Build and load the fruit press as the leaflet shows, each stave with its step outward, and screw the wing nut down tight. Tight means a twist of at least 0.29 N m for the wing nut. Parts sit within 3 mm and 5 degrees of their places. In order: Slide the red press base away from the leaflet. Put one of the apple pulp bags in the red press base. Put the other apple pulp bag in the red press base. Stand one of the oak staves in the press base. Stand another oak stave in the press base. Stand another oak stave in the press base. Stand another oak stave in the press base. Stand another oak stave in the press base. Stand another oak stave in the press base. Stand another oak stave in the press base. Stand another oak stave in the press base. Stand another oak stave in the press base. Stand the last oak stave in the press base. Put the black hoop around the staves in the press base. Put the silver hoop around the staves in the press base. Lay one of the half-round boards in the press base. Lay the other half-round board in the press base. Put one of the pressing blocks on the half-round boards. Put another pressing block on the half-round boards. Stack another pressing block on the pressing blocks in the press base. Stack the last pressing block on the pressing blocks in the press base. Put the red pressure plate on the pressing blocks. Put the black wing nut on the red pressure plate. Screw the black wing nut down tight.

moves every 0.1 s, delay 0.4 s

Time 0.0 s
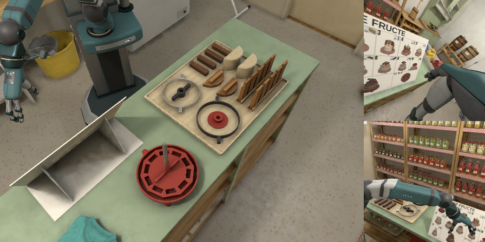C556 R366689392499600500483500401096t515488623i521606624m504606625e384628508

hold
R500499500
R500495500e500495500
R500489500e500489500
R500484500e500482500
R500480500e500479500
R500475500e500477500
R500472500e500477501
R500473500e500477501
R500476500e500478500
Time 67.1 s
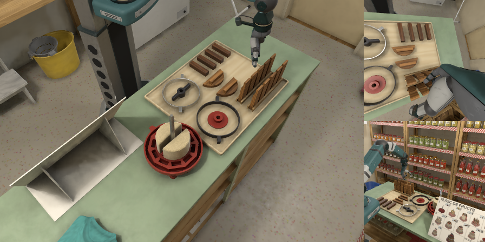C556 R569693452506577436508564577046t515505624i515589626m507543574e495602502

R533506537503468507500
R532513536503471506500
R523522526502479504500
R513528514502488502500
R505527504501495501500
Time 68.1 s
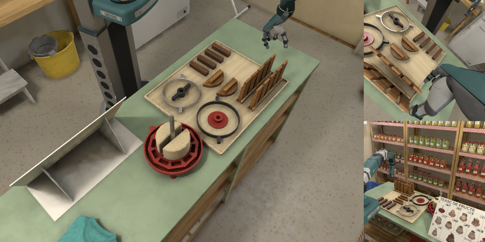C556 R595704482537585463434552554046t515505624i515589626m507543574e513630512

R500500500
hold
hold
R501500500
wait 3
Rt500499500i500501500
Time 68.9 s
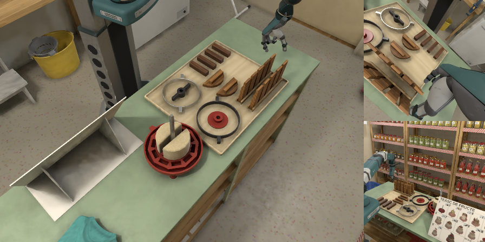C556 R595706482537585463434553554046t515505624i515589626m507543574e513630512

Rt500495500i500505500
Rt500490500i500511499
Rt500486499i500514498
Rt500488498i500511498
Rt500493499
hold
Rt500499500
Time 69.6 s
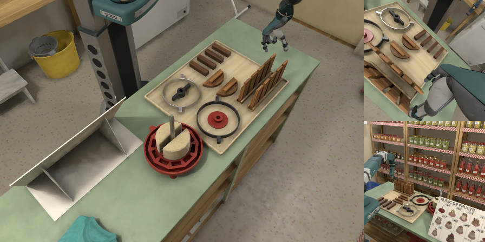C556 R595706482537585463434553554058t515498624i515597625m507543574e513630512

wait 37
Rt500506502i500494502
Rt500516501i500482499
hold
Rt500510498i500488493
Rt500507493i501488484
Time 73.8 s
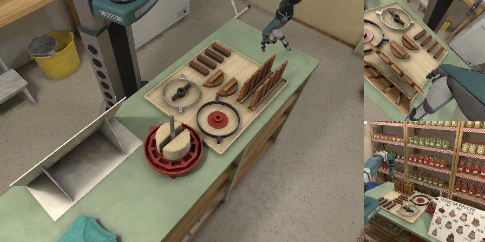C556 R595706482537585463434553554072t515488623i515606624m507543574e513630512

Rt500510486i501489486
Rt500510485i501492491
Rt500510489i500498498
Rt500504494i500498499
Rt500502498
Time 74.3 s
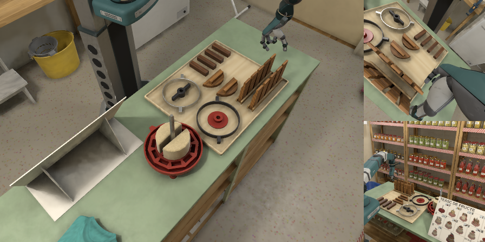C556 R595706482537585463434553554038t516508621i516579613m507543574e513630512

R499501500t500501499
R500505500t500503499i500497499m500500499
R500511499t501500500i500499500m500501501
R501517499t501500500i500501500
R501521500
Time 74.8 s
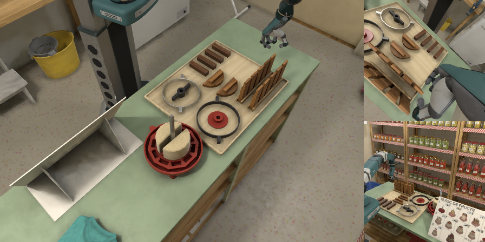C556 R595706482537585463434553554025t516519606i516574607m507543574e513630512

R501523500t500501500
R499526500
R499527500
R499526500t500503500i500497500
R500519500t500504500i500496500
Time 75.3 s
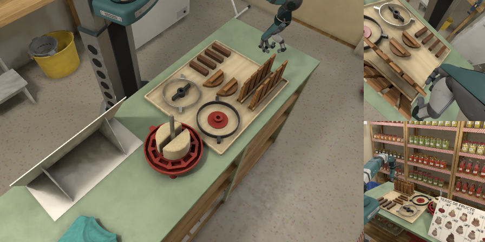C556 R596715482537585463434552554025t517520606i517574607m507544575e514636512

R500513500t500501500i500500501
R501506500t500502500i500499500m500500499
Rt500499500
R500500500t500501500i500497499
Ri500498500m500499500
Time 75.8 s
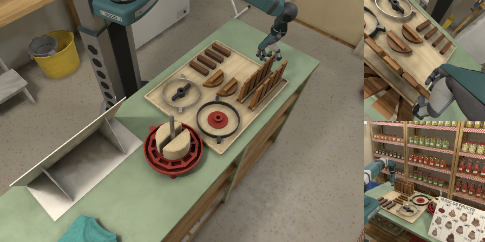C556 R595726482537585463434552554020t517523606i517571607m507544575e515642511

R500500499i500499500
Rt500503499i500497499m500500499
Rt501501500i500500501m499500500
Rt500501500i500498500
Rt500499501i500500501m500500501
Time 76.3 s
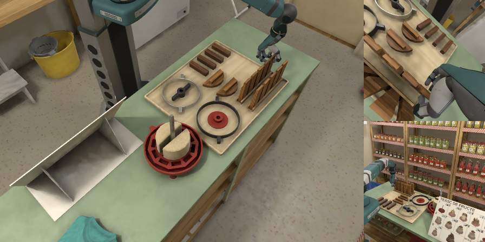C556 R596726482537585463434553554018t516524606i517569607m507543574e515643511

Rt500502499i500497499m500500499
Rt501500500i500499500m500500501
Rt500502499i500498499m500500499
Rt500504501i500496501m500500501
Rt500504501
Rt501504501i501496501
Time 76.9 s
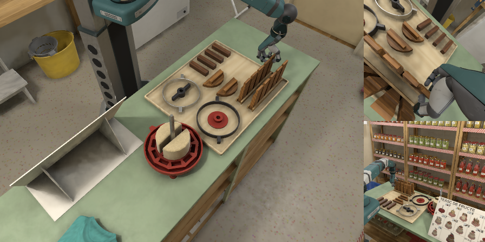C556 R596727481537585463434553554014t517526606i517567607m506543573e515644511

Rt500499499i500499499
Rt500502498i500497498m500500498
Rt500504497i501495497m500500497
Ri501496498m500500497
Rt501505498i501495498m500500497
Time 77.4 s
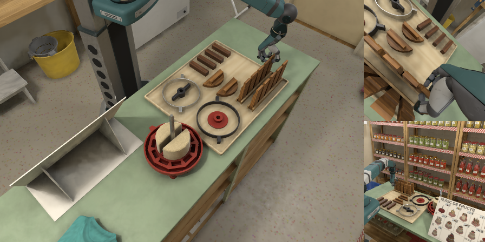C556 R595726482537585463434552554010t517529607i518564608m506543574e515644511

Rt500504499m500500497
Rm500500497
Rm500500497
R500498501500499499500
R498496504499498498500m500500497
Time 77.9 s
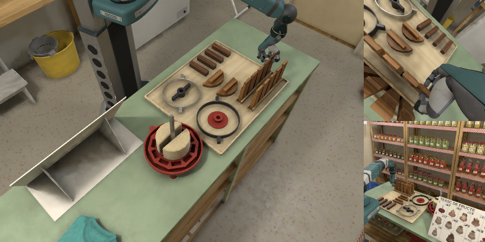C556 R595727481537585463434552554009t518530606i518564607m506543570e515644511

R496493506500498498500
R495492507500498499500m500500497
R496491506500498501500
R497490506t501505498i501495499m500501498
R499486504500499502500
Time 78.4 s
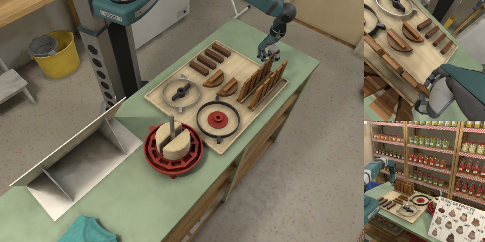C556 R595725483540584463434554552009t517530606i518563607m506543565e514637512

R500482503
R497477506500500501500
R492473511500501501500
R481472515500503501500
R470476516499507501500
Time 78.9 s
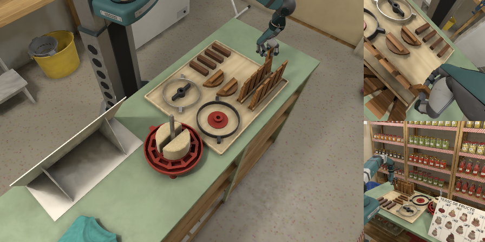C556 R594719485539585465432552551008t518530606i518561608m506545563e513632513

R461481503499512501500
R456486484499518501500
R453491466498525501500
R450492455498529500500
R451492449498531499500
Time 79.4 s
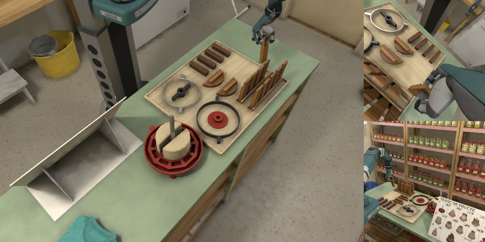C556 R582706491535585460437553557008t518530606i518561608m506545563e506610517

R453491445498532499500
R458492442498533498500
R461493439497533498500
R464493437497533497500
R465493435497533497500
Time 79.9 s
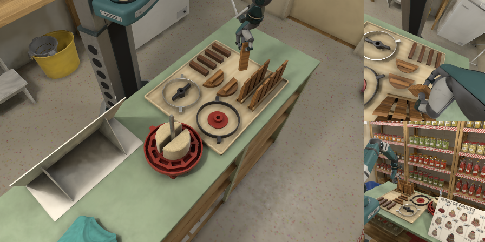C556 R557702468512583445472556578008t518530606i518561608m506545563e493597507

R466495435497532497500
R466496437497531496500
R466497437496530496500
R467498437497530496500
R469503440497527497500
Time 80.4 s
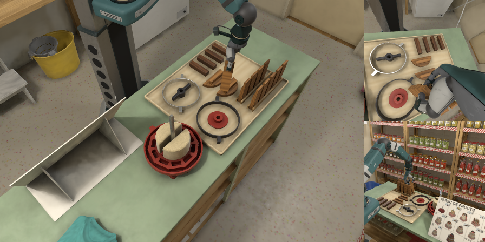C556 R537699435482580443522560577008t518530606i518561608m506545563e484597491

R471509446497523497500
R474517460498517498500
R478523475498511498500
R485525487499505499500
R491521493499502500500
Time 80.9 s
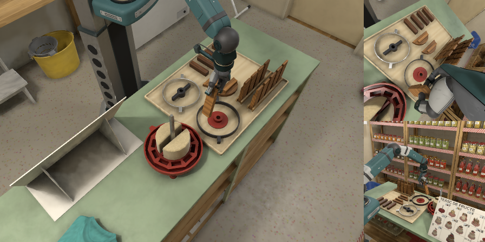C556 R519699404460579454559561553008t518530606i518561608m506545563e477606476

R495513497
hold
hold
hold
R497504497499501500500
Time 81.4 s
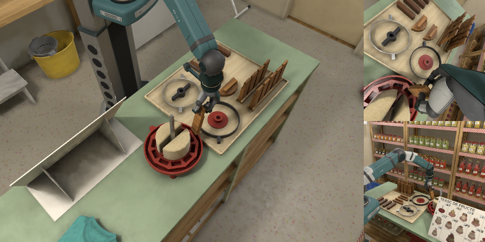C556 R512710397456579458565561545008t518530606i518561608m506545563e474612470

R494508494499502499500
R492511493499502499500
R492511494499502499500
R494511497
R498510499
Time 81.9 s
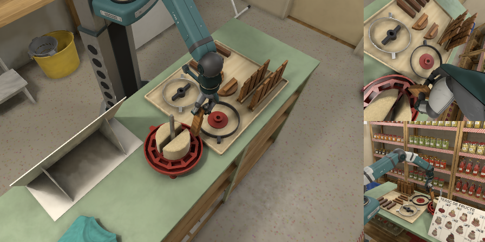C556 R510712396456579457566561544008t518530606i518561608m506545563e474613469

R500506500
hold
hold
R499499502
R499499505
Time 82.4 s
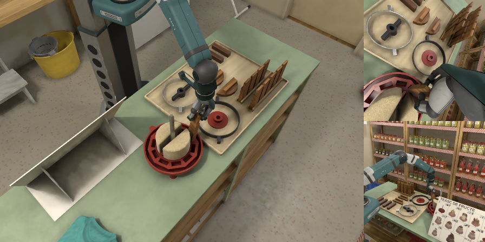C556 R508716394456579457568561542008t518530606i518561607m506545563e473615468

R502499506
R504500505
Rt499505498
R501501500i500497499
R500502499
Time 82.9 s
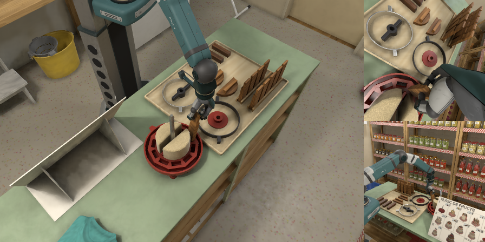C556 R508716396456579457568561542008t518530606i518561608m506545563e473614469

R498503498500501500500t499505497
R497503495501503500500m500500499
R497502492503505501500
R497503489504506502500
R497504489505506502500
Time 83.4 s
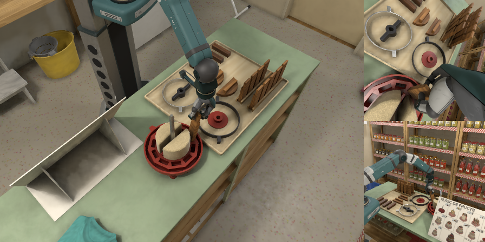C556 R509717396456579458568561542008t518531607i518561608m506545563e474614469

R496505489505506503500
R494505491504505502500
R492507492503503501500
R491507493
R491509495
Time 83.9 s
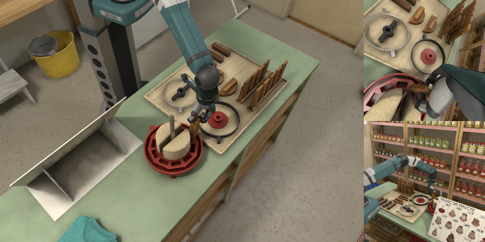C556 R508717392449580467570560539008t518531606i518563607m506545562e474624465

R493510496
R496506497
R498502498500500500500
hold
R499501499
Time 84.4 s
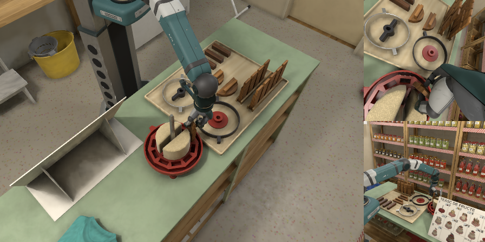C556 R504721389447580471570560539011t518529608i518563607m506545562e473629462

R500500500
hold
hold
hold
Rt500506496i501496501
Rt500503498i500498500
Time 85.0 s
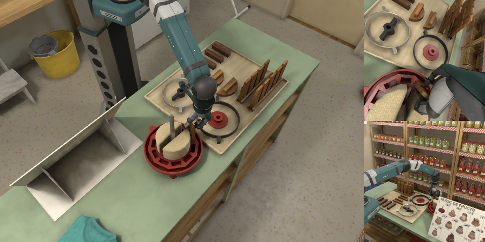C556 R504721389447580471570560539011t518528608i518563606m506545562e473630462

Rt500499500i500501500
Rt500497500i500502500
Ri500502500
hold
R500499500t500500499m500499503
R499492500t500501499i500501501m500498507
R498483500i499501501m500499508
R500473502500499500500t499501499i499501501m500499507
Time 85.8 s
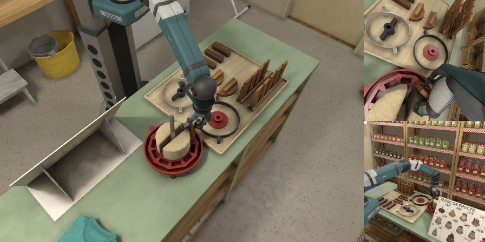C556 R504721389447580471570560539015t518525608i518565606m506545562e473630462

R504466505501497500500m500500505
R516467515501490501500t500501499
R528473528502482501500m500501502
R539481541502475501500
R545486550502470501500t500499500i500502500
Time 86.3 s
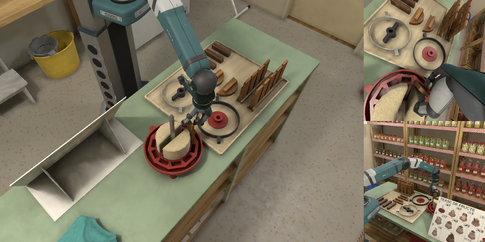C556 R504711389448580470569560540013t517526607i517566607m506543572e472623464

R547491553503467501500
R548494553503465502500t500497500i500503500
R550496552504465502500
R552497553504465502500t499497500i499503500
R552498552503466501500
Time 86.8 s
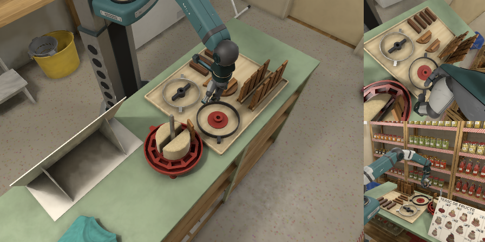C556 R524701410465580452543559568015t517526606i517568608m506544574e481610476

R551499551503466501500t499497500i499503500
R551498551504466501500t500498500i500502500
R552497550504466501500
R551498550504466501500
R549500550504467501500
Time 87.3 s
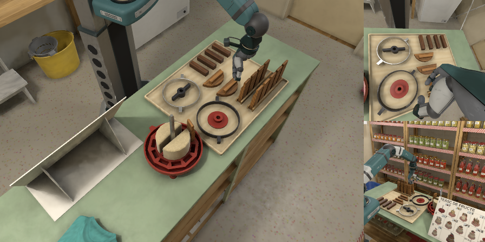C556 R552700437496583444493555583021t516522606i517572608m506544574e493608490

R545506547504470501500
R541513543503473501500
R530522531502480500500
R518528518502488500500
R506528506501494500500
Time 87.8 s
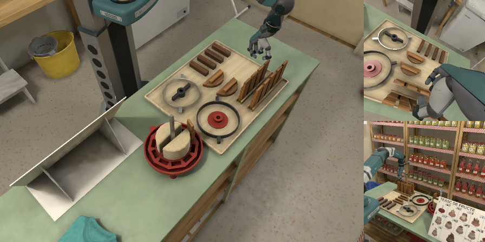C556 R579700463524587456445549568023t517521606i517573608m506544574e506619503

R500523501
R498514499
hold
hold
hold
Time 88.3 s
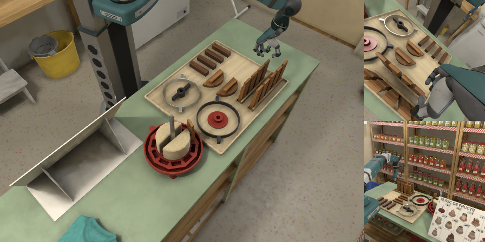C556 R588713473531588465432547556023t517521606i517573608m506544574e512632507

hold
R499508500
R499517499
R499524499500501500500
R499525498t500504500i500496500
R499520499t500502499i500498499
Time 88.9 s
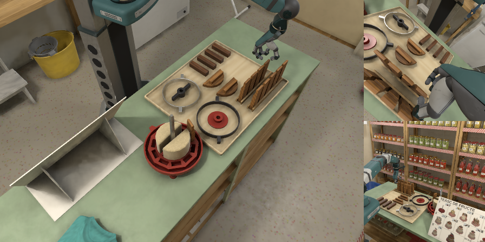C556 R587715473532588465432547556023t517521606i517573608m506544574e512633506

R500514500t500503500i500497500
R501507500t500501500i500499500
Rt500502500i500498500
Rt501500500
Rt501503500i501497500
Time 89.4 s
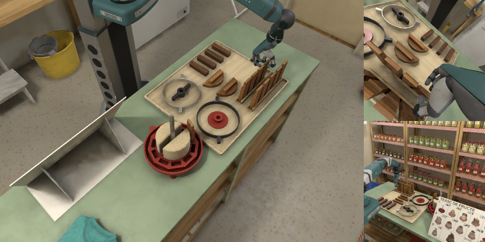C556 R587725472531588464432547557019t517524606i517570607m506544574e513639506

Rt500501500i500498500
Rt500502500i500498500
hold
Rt500503500i500496500
Rt500504500i500495500
hold
Ri500499500
Rt500500499i500498499
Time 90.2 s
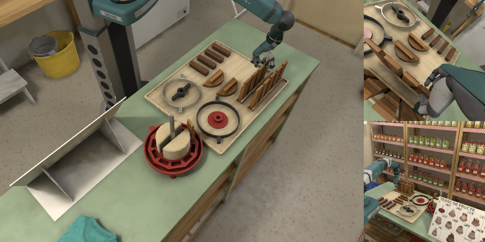C556 R587726472531588464432547557013t517527606i517566607m506544574e513640506

Rt501502498i501496498m500500497
Rt500503498i501495497
Rt500505499i501494498m500500497
Rm500500497
Rm500500497
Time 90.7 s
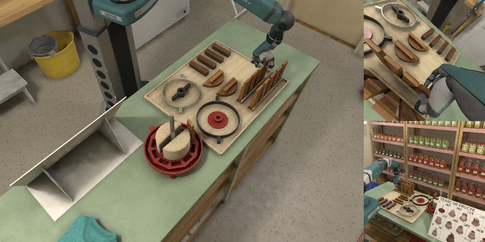C556 R587726472531588464432547557010t517529606i518564608m506544574e513640506

Rm500500497
R501500500m500500497
R505499504500499500500
R509498509500498499500m500500497
R508497512499497498500
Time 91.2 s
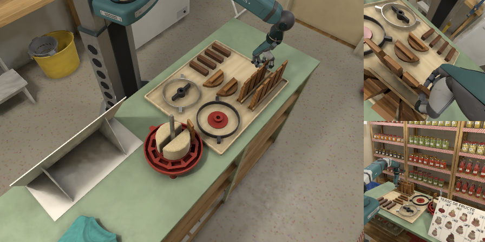C556 R587726472531588464432547557009t517530607i518562608m506544568e513640506

R502496511499496496500
R498494508499496496500t501504497m500501498
R496492507499497497500
R498490505500499501500
R500487504501499504500
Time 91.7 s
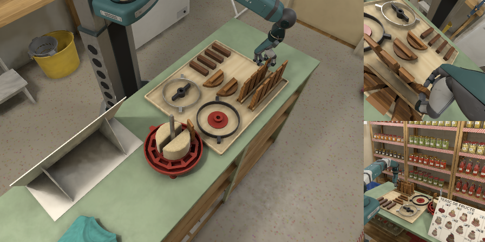C556 R590725476533588465431548554009t517530607i518562607m506544564e513638508

R502485502501500504500
R504482502
R503475501500501500500
R502467501499502498500
R500454501498506495500
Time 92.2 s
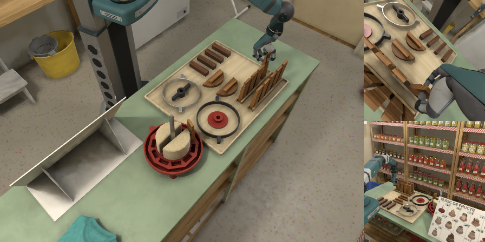C556 R589720479535588467429548552008t518531606i518561607m506545563e513633509

R499444501497509493500
R495442496496513492500
R490449488497517492500
R484464475497521493500
R479477464498525493500
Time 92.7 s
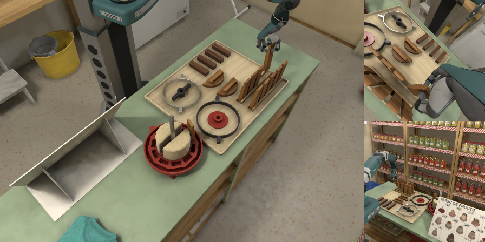C556 R590703479536585463434552555008t518531606i518561607m506545563e509619511

R474489454498530494500
R470495449499534495500
R466501446499535495500
R465505444500535495500
R465506444500535495500
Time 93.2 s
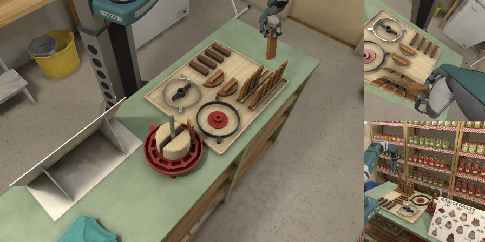C556 R583683467531578446465562570008t518531606i518561607m506545563e498602508

R466507444500535495500
R467508443500535495500
R467509443500535495500
R465511442500535495500
R462511442500535495500
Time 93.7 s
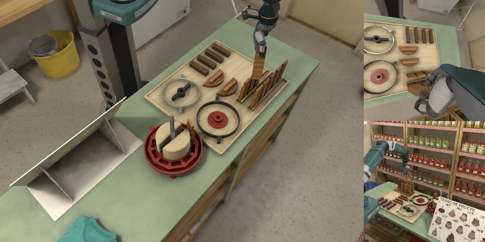C556 R564684439499576435518564575008t518531606i518561607m506545563e491601495

R462511443500535495500
R462512445500535494500
R462514445500534494500
R461516445501533495500
R461519450502530496500
